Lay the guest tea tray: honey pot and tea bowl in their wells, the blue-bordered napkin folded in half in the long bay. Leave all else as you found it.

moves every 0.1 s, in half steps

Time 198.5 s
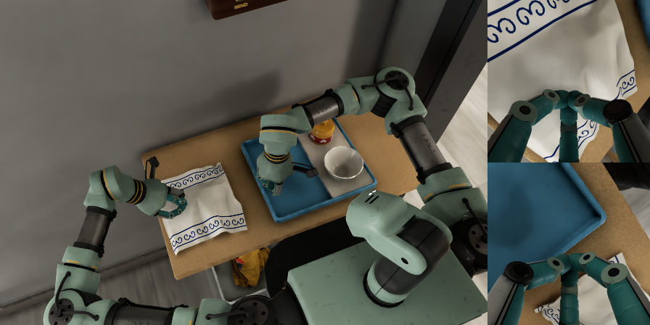C557 R510727373497600498424497436000t500495645i505504647m495504647e577670400 L446740368553582520577443529000t500506647i505497647m495497646e409699286

R442506550498516505500 L504506500
R444506548498516505500 L504506500
R443506546498518505500 L504506500
R443504546500518504500 L504506500
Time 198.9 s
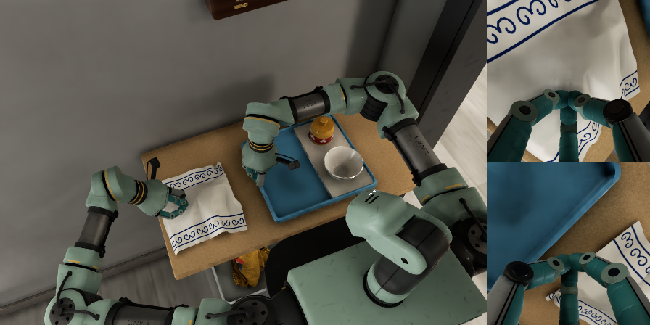C557 R500729381494600497418494443000t500495645i505504647m495504647e572672399 L446741368553582520577443529000t500506647i505497647m495497646e409699286

R442506550499518503500 L504506500
R442510555499518503500 L504508500
R440514560497518503500 L504508499
R440518560498520505500 L504510499
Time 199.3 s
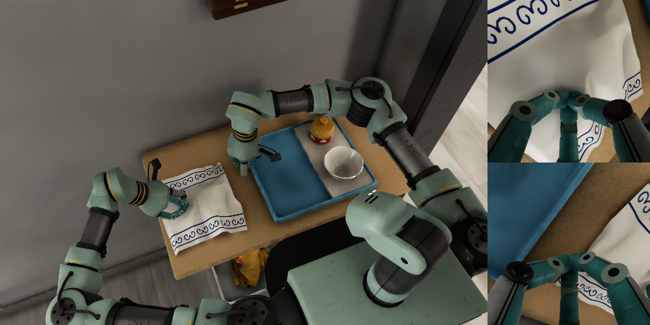C557 R488731392493600496412492453000t500495645i505504647m495504647e564674396 L446743369553582520577443529000t500506647i505497647m495497646e409700287

R442522559500520504500 L504510499i463522462
R444528554500518504500 L504510499
R451530549501514502500 L503508501
R456536541499512503500 L502508499
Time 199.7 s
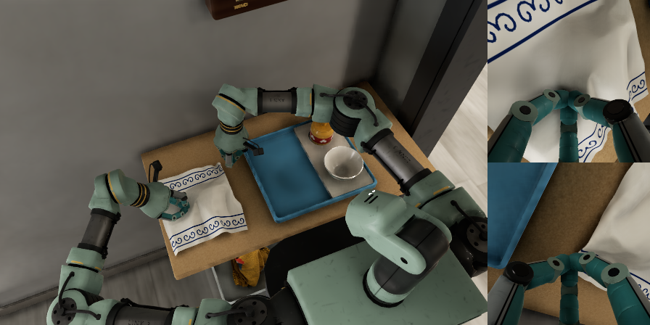C557 R479736401491600496408490462000t500495645i505504647m495504647e555677392 L446745369553582520577443529000t500506647i505497647m495497646e410701286

R463542532501508502500 L502508499
R468546523501506502500 L503508497
R477546513 L504508499
R484542504 L504506499
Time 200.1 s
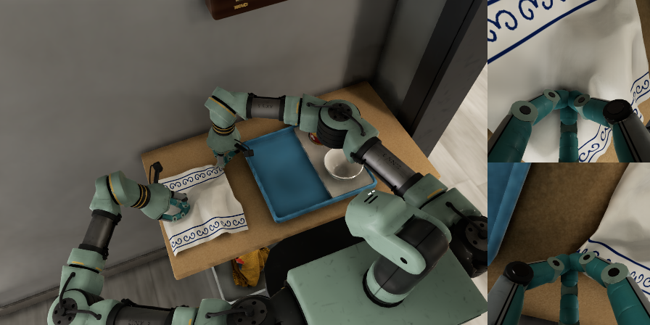C557 R473743405490599496407490465000t500495645i505504647m495504647e548682388 L446747369553582520577443529000t500506647i505497647m495497646e410702286

R493528498
hold
hold
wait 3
R501500497
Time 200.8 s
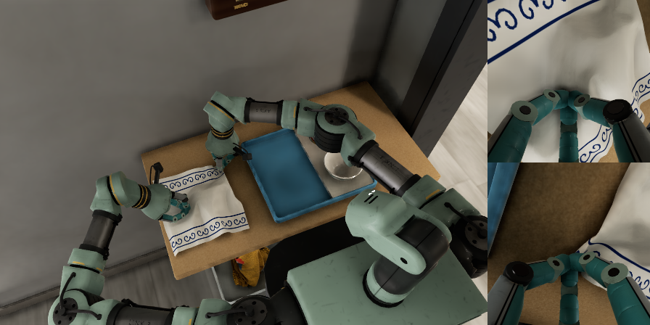C557 R472746405490599496407490465000t500495645i505504647m495504647e546684387 L446747369553582520577443529000t500506647i505497647m495497646e410702286

R501502497 L504498499
R499504496 L504500499
hold
R499502496 L502500499
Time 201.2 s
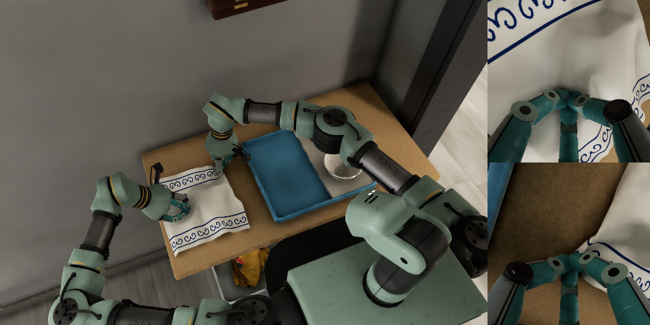C557 R472747405490599496407490465000t500495645i505503647m495504647e545685386 L446748369553582520577443529000t500506647i505497647m495497646e410702286

R499502498
hold
R501500497
hold
hold
